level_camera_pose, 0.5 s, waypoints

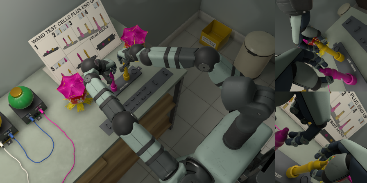R -94 1050 753, 0 100 0, -60 0 80, 21, tips 9 21 104, 20 56 105, 5 53 104, -8 35 50. L -156 1039 687, 0 100 0, -47 0 -88, 20, tips 13 -23 105, 20 -56 105, 4 -55 105, -8 -35 50. Base. Camera 2010, -3 87 50, 100 3 0
R476762438500600500440500580021t500500500i500500500m500500500r500500500 L461760422500600500453500412020t500500500i500500500m500500500r500500500 B500500500

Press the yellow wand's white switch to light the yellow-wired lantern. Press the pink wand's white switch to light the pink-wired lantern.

R482753439484598491444499583024t503500500i500501500m500503501r500499504 L460753414523596514489517402025t500503500i499499500m501498500r500501504
